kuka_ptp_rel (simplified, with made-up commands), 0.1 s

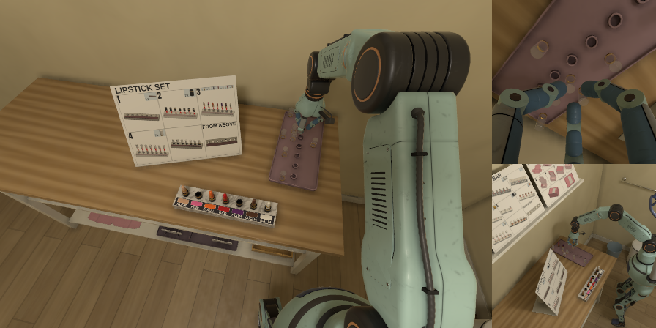R joints 3 45 76 0 50 -92, 611 -33 130, 5 0 -100, 3 100 0, 20, tips 0 -18 147, 16 9 147, -15 9 146. Torso joints 305. Base. Head -3 56. Camera 41 207 746, 56 -3 -83, -5 -100 0

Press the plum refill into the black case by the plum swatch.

PTP_REL {A1 0.68, A2 2.83, A3 -5.63, A4 0.02, A5 2.75, A6 -1.94}
GRIP(19.4)
